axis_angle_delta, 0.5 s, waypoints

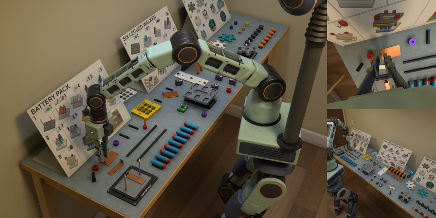R 596 250 50, 0 0 -100, -25 -97 0, 16. Base. Camera 72 1303 1173, 20 -76 -61, -96 -26 1

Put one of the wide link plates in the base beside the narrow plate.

position: 0.0 0.0 -2.5
